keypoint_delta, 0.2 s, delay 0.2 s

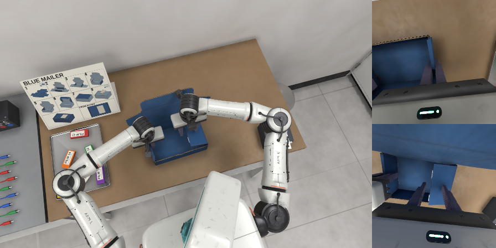R 19 1071 391, 0 100 1, 95 0 31, 53. L -147 1148 340, -1 100 1, -95 -1 -31, 9. Base. Camera 1181, 1 93 37, 100 -1 0

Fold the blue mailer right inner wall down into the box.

R493557500502499500493500497 L501511501505500500497500497 B500500500
